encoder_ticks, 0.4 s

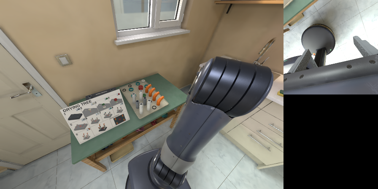R joints 51 18 84 0 78 -51, 316 -317 334, 0 0 -100, 0 -100 0, 110. Torso joints 508. Base. Head -16 44. Camera 19 128 778, 69 -20 -70, -28 -96 0
2628,2255,3005,2048,2933,1468,110,508,0,0,2048,1862,2551

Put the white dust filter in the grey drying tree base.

2628,2254,3006,2048,2933,1468,110,508,66,-95,2112,1863,2551
